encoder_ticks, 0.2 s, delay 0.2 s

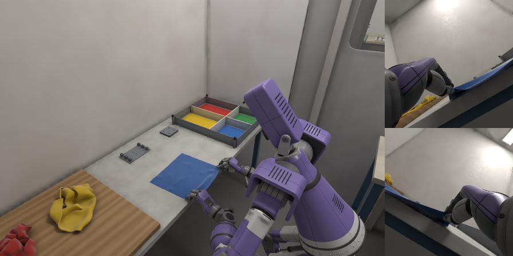R joints 47 47 -68 128 -74 -62 99, 466 -83 833, 88 16 -45, 45 8 89, 0, tips 15 38 125, 21 49 125, 5 48 126, -13 47 122. L joints 39 63 -60 130 -77 -63 113, 462 182 835, 88 -10 -46, -45 5 -89, 0, tips 14 -37 125, 19 -49 125, 4 -49 127, -13 -47 122. Torso joints 327. Base. Camera -66 855 1760, 52 -67 -52, -80 -60 -2
2578,2587,1274,3501,1205,1339,3174,0,15,38,125,21,49,125,5,48,126,-13,47,122,2488,2769,1369,3525,1177,1335,3338,0,14,-37,125,19,-49,125,4,-49,127,-13,-47,122,327,0,0,2048

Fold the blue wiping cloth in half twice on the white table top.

2593,2589,1286,3522,1266,1346,3133,0,16,55,119,20,40,122,5,42,123,-13,48,122,2503,2776,1382,3546,1236,1346,3301,0,16,-57,119,19,-38,121,5,-43,123,-13,-47,122,327,0,0,2048
